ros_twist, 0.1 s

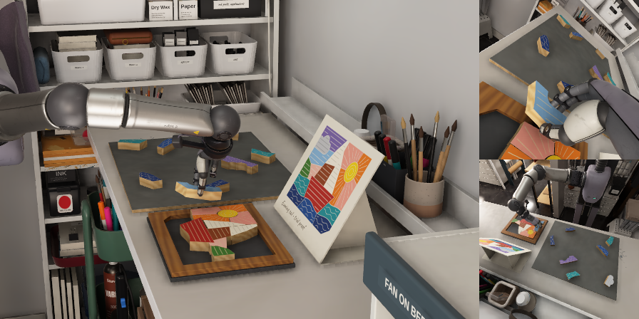R 484 -315 75, -18 3 -98, 20 98 -1, 23, tips 13 21 105, 20 55 106, 5 58 106, -8 36 47. Base. Camera 120 -1856 675, 27 91 -32, 96 -28 0

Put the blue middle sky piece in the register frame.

twist: {linear: {x: 0.029, y: -0.171, z: 0.002}, angular: {x: -0.29, y: 0.20, z: -1.39}}
gripper: {position: 0.008}
thumb: {thumb_x: 0.000, thumb_y: 0.000, thumb_z: 0.000}
index: {index_x: 0.000, index_y: 0.000, index_z: 0.000}
middle: {middle_x: 0.000, middle_y: 0.000, middle_z: 0.000}
ring: {ring_x: 0.000, ring_y: 0.000, ring_z: 0.000}
cmd_vel: {linear: {x: 0.000, y: 0.000}, angular: {z: 0.00}}
